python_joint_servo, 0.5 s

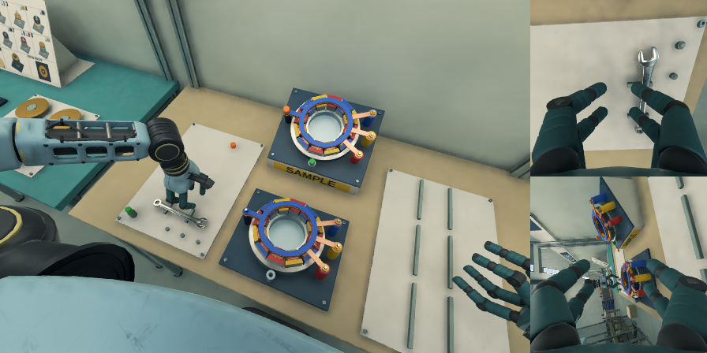R joints 12 104 -66 116 -150 -46 27, 365 -287 1065, 54 80 -26, -14 -22 -96, 69, tips 19 -43 131, 19 43 131, -19 42 131, -19 -42 131. L joints 59 82 -90 121 69 -66 40, 346 334 944, 0 0 -100, -100 6 0, 30, tips 19 23 131, 19 -23 131, -19 -23 131, -19 23 131. Torso joints 842. Base. Camera 117 26 1530, 51 21 -83, 38 -93 0
right.servo_j([0.214, 1.809, -1.153, 2.028, -2.622, -0.805, 0.465])
right.gripper.move(0.069)
right.move_thumb(0.019, -0.043, 0.131)
right.move_index(0.019, 0.043, 0.131)
right.move_middle(-0.019, 0.042, 0.131)
right.move_ring(-0.019, -0.042, 0.131)
left.servo_j([1.034, 1.427, -1.577, 2.106, 1.210, -1.158, 0.697])
left.gripper.move(0.030)
left.move_thumb(0.019, 0.023, 0.131)
left.move_index(0.019, -0.023, 0.131)
left.move_middle(-0.019, -0.023, 0.131)
left.move_ring(-0.019, 0.023, 0.131)
torso.move(0.842)
base.move(0.000, 0.000, 0.000)

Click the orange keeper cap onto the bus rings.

right.servo_j([0.215, 1.814, -1.154, 2.032, -2.619, -0.808, 0.464])
right.move_ring(-0.019, -0.043, 0.131)
left.servo_j([1.169, 1.103, -1.556, 1.617, 1.362, -1.241, 0.529])
left.move_thumb(0.019, 0.022, 0.131)
left.move_index(0.019, -0.022, 0.131)
left.move_middle(-0.019, -0.022, 0.131)
torso.move(0.841)
